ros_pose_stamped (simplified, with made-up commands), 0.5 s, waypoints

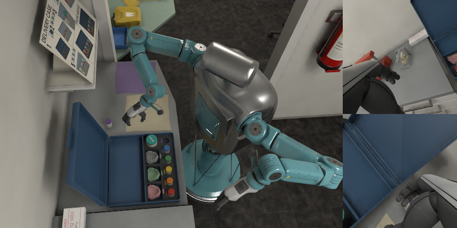R 448 -165 115, 2 -1 -100, 98 -20 2, 50, tips 15 14 124, 21 79 125, 4 79 125. L 329 415 339, 0 0 -100, -100 0 0, 96, tips 15 12 123, 21 -106 124, 4 -106 125. Base. Camera 724 604 1454, -29 -46 -84, -88 48 4
right_pose: {position: {x: 0.4478, y: -0.1650, z: 0.1155}, orientation: {x: 0.773, y: 0.634, z: 0.006, w: 0.009}}
right_gripper: {position: 0.0501}
right_thumb: {thumb_x: 0.0150, thumb_y: 0.0140, thumb_z: 0.1240}
right_index: {index_x: 0.0208, index_y: 0.0792, index_z: 0.1251}
right_middle: {middle_x: 0.0039, middle_y: 0.0790, middle_z: 0.1251}
left_pose: {position: {x: 0.3295, y: 0.4153, z: 0.3390}, orientation: {x: 0.707, y: -0.707, z: 0.001, w: 0.000}}
left_gripper: {position: 0.0960}
left_thumb: {thumb_x: 0.0151, thumb_y: 0.0120, thumb_z: 0.1231}
left_index: {index_x: 0.0212, index_y: -0.1056, index_z: 0.1242}
left_middle: {middle_x: 0.0041, middle_y: -0.1062, middle_z: 0.1253}
base: {forward: 0.0000, left: 0.0000, turn_left: 0.000}

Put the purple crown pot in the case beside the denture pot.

right_pose: {position: {x: 0.5545, y: -0.2710, z: 0.0694}, orientation: {x: 0.756, y: 0.649, z: 0.053, w: 0.069}}
right_gripper: {position: 0.0504}
right_thumb: {thumb_x: 0.0151, thumb_y: 0.0138, thumb_z: 0.1240}
right_index: {index_x: 0.0208, index_y: 0.0794, index_z: 0.1251}
right_middle: {middle_x: 0.0039, middle_y: 0.0791, middle_z: 0.1250}
left_pose: {position: {x: 0.3293, y: 0.4155, z: 0.3387}, orientation: {x: 0.707, y: -0.707, z: 0.000, w: 0.000}}
base: {forward: 0.0002, left: 0.0000, turn_left: 0.000}
